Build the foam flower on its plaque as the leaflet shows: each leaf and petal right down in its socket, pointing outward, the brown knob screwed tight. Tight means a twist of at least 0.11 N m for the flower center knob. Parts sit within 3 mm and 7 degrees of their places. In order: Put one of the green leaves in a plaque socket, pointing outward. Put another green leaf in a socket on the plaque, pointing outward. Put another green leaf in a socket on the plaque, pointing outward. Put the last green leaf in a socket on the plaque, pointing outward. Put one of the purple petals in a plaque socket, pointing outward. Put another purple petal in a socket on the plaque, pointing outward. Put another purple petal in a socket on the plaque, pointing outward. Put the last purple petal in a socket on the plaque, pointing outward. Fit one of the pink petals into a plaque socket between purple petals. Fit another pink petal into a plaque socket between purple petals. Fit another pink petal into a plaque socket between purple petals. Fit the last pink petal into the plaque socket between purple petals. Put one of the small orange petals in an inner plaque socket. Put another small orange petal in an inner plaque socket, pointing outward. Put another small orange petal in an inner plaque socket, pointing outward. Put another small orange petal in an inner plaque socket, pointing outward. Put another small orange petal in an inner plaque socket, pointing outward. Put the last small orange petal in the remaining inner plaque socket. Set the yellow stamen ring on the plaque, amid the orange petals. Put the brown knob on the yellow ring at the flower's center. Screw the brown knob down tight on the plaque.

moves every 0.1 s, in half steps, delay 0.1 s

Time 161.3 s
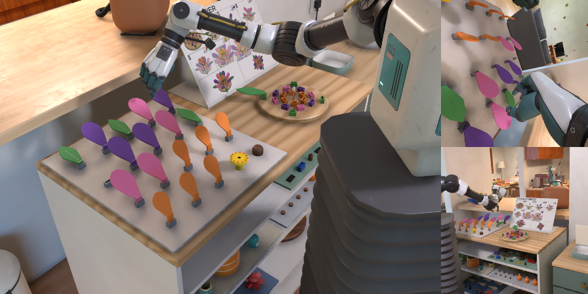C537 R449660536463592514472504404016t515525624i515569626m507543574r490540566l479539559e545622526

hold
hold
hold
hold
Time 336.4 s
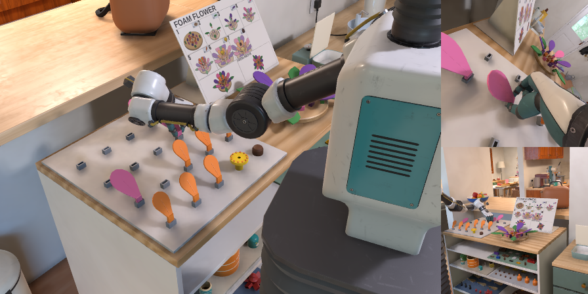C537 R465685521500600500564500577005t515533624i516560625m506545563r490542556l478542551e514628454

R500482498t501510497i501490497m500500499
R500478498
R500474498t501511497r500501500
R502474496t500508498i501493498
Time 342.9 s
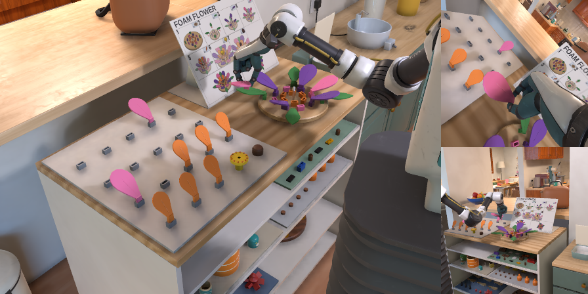C537 R515659547498600497405499532005t515532624i516559625m506545563r490543556l478542551e602636497

B477477500
B481481500
B485486500
B491491500
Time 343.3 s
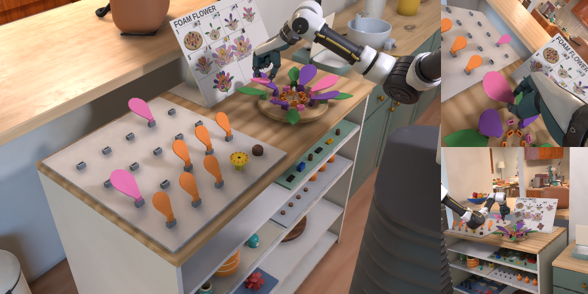C537 R529659552497600497405499531005t515532624i516559625m506545563r490543556l478542551e615636502

B496495500
hold
hold
hold
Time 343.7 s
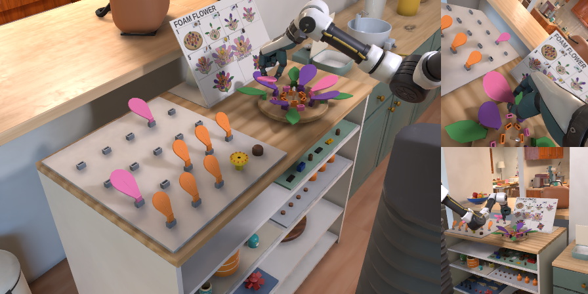C537 R533659553497600497405499531005t515532624i516559625m506545563r490543556l478542551e619636503

hold
hold
hold
hold
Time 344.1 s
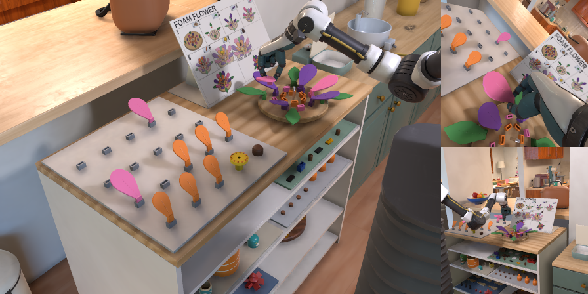C537 R533659553498600497405499532005t515532624i516559625m506545563r490543556l478542551e619636503

hold
R512492497500494500500
R524488498502486502500
R536484501504480502500
R542482499504476500500
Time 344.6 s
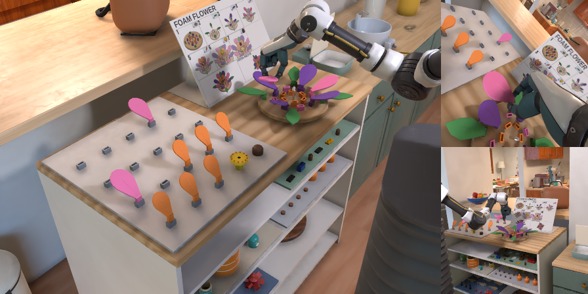C537 R535659553497600497404498527005t515532624i516559625m506545563r490543556l478542551e622635505

R550480498504472498500
R557482495504468498500t500508498i501493498
R561486493504466496500t500509498
R561496495504466494500t501511497i502491497
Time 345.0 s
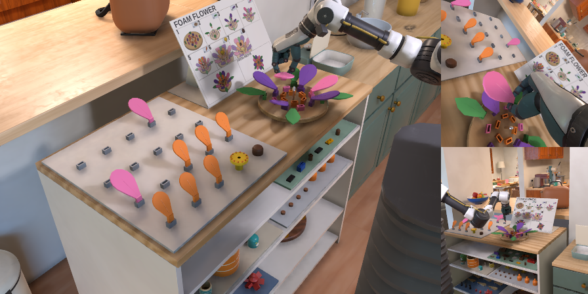C537 R545656554498600500400498509005t515533624i516559625m506545563r490543556l478542551e635627512

R559518495505468492500t501513496i502488496
R553542494503472492500t501510497i501490497
R537560495500482496500t501507498i501493498
R518568498500490498500
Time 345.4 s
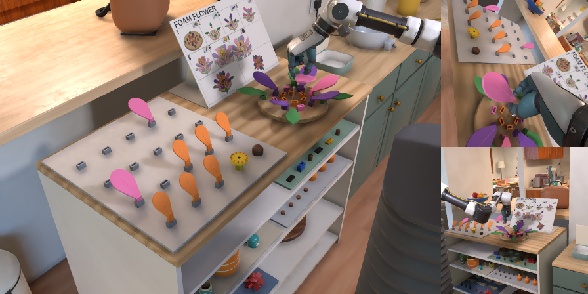C537 R557660553502600503401503487004t515533624i516560625m506545562r490543556l478542551e647617516

R504564498
R498556498
R498540498500500500500
R500526498
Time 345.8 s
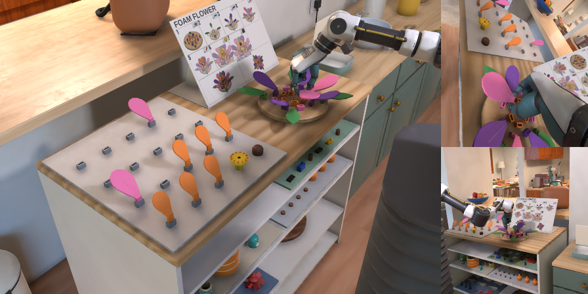C537 R559671553503600503402503482004t515533624i516560625m506545562r490543556l478542551e646624512

R502512500
hold
hold
hold
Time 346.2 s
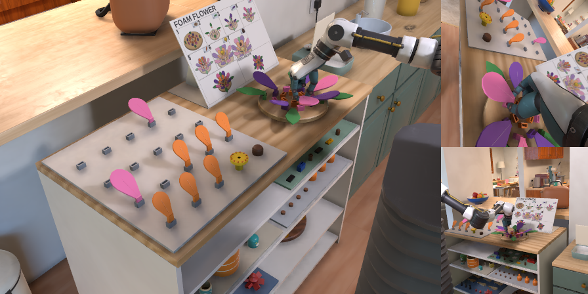C537 R559677553503600503402503483004t515533624i516560625m506545562r490543556l478542551e645626511

hold
R498500496500500496500
R496504496502498494500
R496506496
R498506496
R500504498
